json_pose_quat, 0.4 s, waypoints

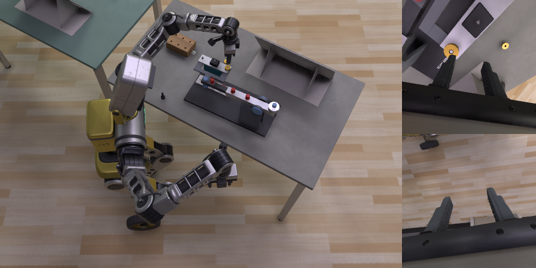R 379 -360 429, 0 0 -100, 100 0 0, 59. L 509 309 269, 0 0 -100, 7 100 0, 45. Base. Camera 276 -843 1826, 4 44 -90, 99 -10 -1
{"right": {"position": [0.379, -0.360, 0.429], "rotation": [0.001, 0.708, 0.706, 0.002], "gripper": 0.059}, "left": {"position": [0.509, 0.309, 0.269], "rotation": [0.002, -0.038, -0.999, 0.002], "gripper": 0.045}, "base": [0.000, 0.000, 0.000]}

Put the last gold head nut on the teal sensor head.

{"right": {"position": [0.379, -0.360, 0.430]}, "left": {"position": [0.523, 0.393, 0.218], "rotation": [0.000, 0.123, -0.992, 0.002]}}
